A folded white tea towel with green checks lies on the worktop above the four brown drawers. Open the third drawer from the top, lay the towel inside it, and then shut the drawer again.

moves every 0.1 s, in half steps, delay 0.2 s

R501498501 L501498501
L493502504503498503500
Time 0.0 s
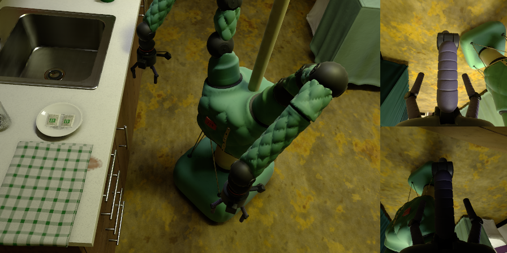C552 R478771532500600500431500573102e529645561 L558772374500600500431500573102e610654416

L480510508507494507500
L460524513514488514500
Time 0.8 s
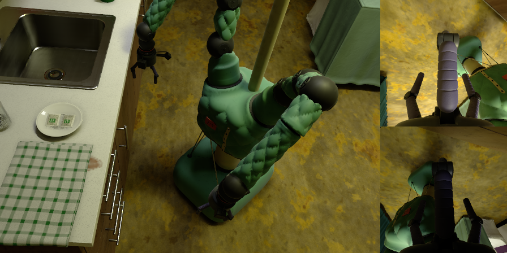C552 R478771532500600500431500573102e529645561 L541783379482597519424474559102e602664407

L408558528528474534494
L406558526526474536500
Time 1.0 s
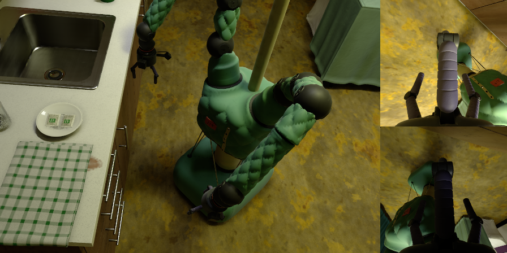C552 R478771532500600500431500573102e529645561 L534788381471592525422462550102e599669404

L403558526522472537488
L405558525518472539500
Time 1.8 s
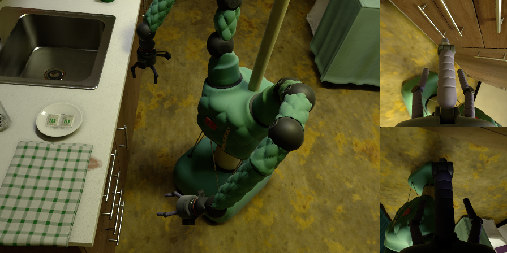C552 R478771532500600500431500573102e529645561 L503807390431567527435426517076e588691396

L409554521499468540493
L405556519501470538500
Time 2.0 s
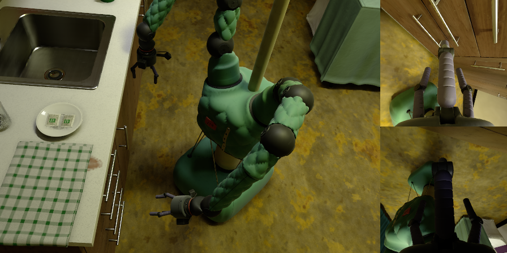C552 R478771532500600500431500573102e529645561 L493813392419556520445417510068e583703397

L399554516499472534496
L396550514500478525500
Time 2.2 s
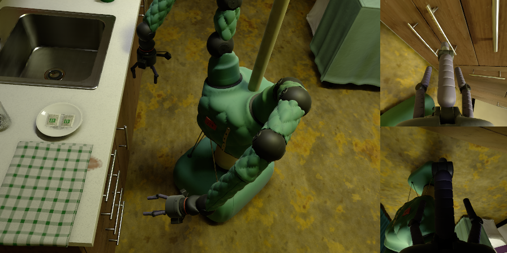C552 R478771532500600500431500573102e529645561 L485818394412546513454411505062e578713399

L398542512498486518500
L404536509500492511500
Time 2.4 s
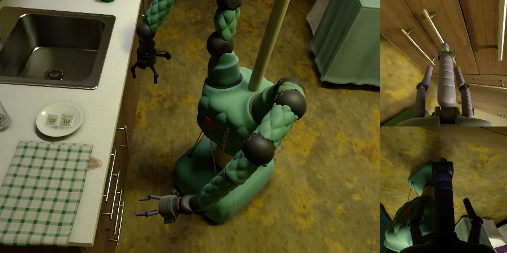C552 R478771532500600500431500573102e529645561 L476823395408539507461408502059e572722402

L408532505
L418526504
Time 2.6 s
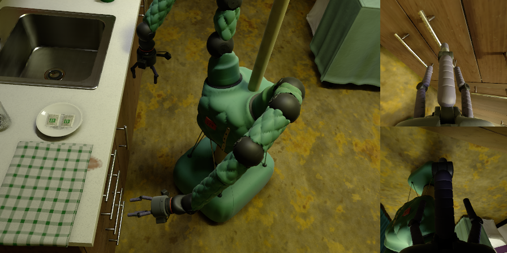C552 R478771532500600500431500573102e529645561 L470826395407536505464407502059e569726404

L431520503499498501460
L453512503499498501460
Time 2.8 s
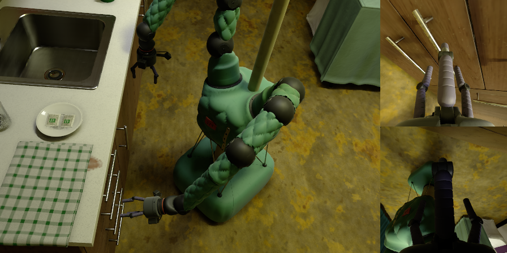C552 R478771532500600500431500573102e529645561 L460830396406534504466406501059e562735408

L474504502500498500460
L490500501500500500460
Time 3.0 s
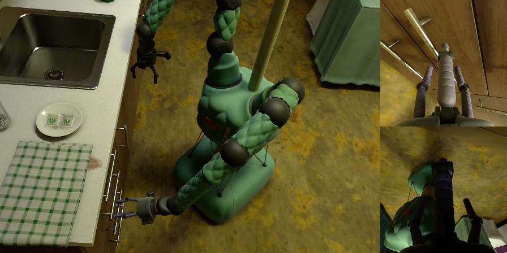C552 R478771532500600500431500573102e529645561 L456831396406534503466406501057e560738410

L497496500500500500460
L500498500500500500474
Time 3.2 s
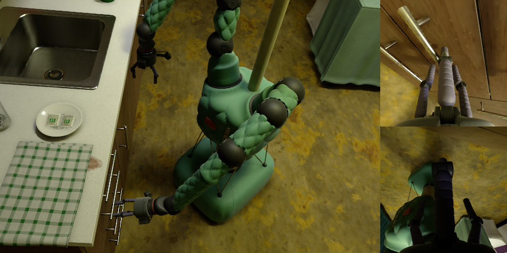C552 R478771532500600500431500573102e529645561 L454832396406534503466406501026e559739411

L503500503500500500500
hold
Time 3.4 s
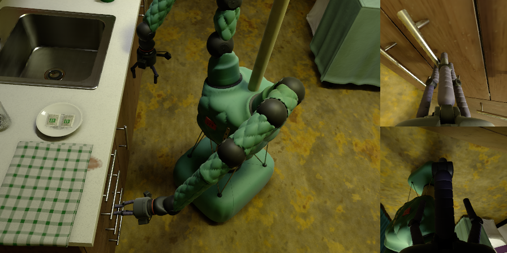C552 R478771532500600500431500573102e529645561 L454831396406534503466406501019e559739410

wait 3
R517484495500502500496 L514500503
R534470489497504500489 L530500502
R557446478494506500500 L557500501
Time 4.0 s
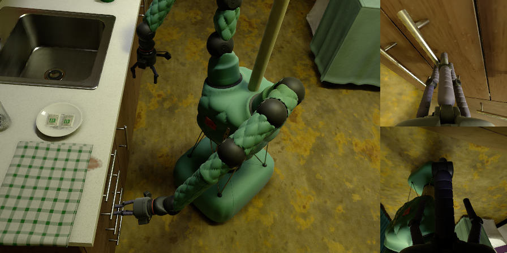C552 R478771532501600500432500573102e530645561 L454831396406534503466406501019e559739410

R573428469493508498484 L582500502
R573408458490510496500 L612500501e557472459
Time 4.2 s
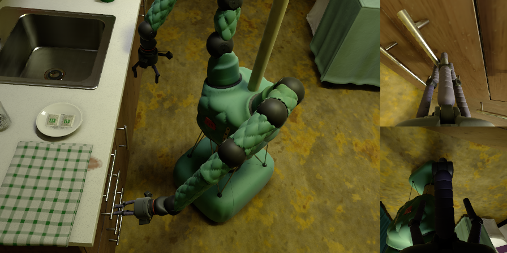C552 R480769531500600499432501574102e532644561 L455831396406534503466406501019e559738410

R563394447489514494486 L627500500
R542384440485518493500 L634500498
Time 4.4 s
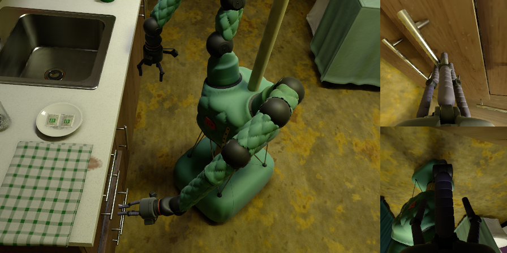C552 R488760527501600497435503576086e544642565 L465831395406534503466406501019e565735407

R524378435485518493500 L637500498
R511376434482520493500 L640500498
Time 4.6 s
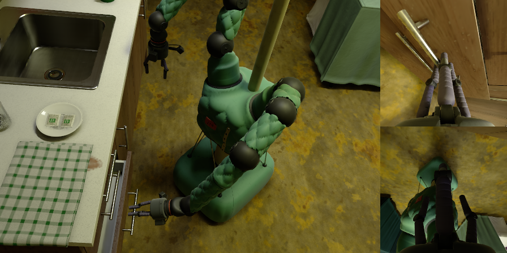C552 R492751523502600493439506579083e550642569 L476831395406534503466406501019e571732403

R504376429482520493496 L640500498
R497380422482522493500 L640500498
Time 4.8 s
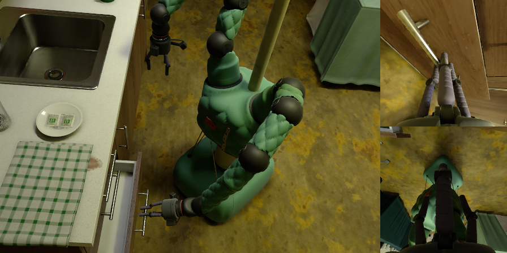C552 R493744519502599490442510581083e552642571 L485831395406534503466406501019e575731401

R492388414482522493500 L640500498
R484400402480522491500 L640500498
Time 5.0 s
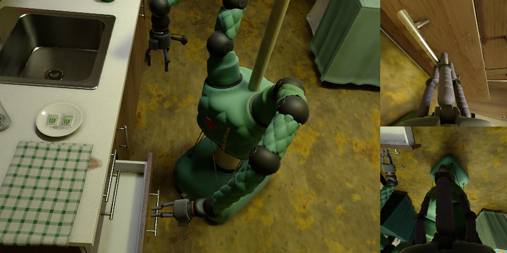C552 R493733513503599485447515584079e554642574 L496831395406534503466406501019e583729398

R477414392480522491497 L640500498
R468432383480522491500 L640500498
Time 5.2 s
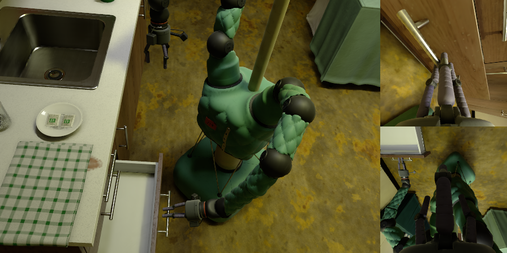C552 R492724505504598479453520586079e553642576 L508831394406534503466406501019e591728395

R463450375480522494500 L639500497
R457468372480522494500 L637500498
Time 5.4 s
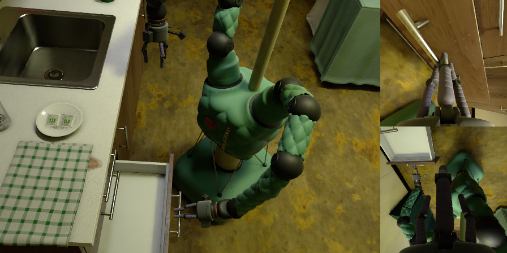C552 R490717496505596474459526588076e548642575 L520831394406534503466406501019e600727393

R454484369482520495500 L634500498
R450494367483520494500 L623500498
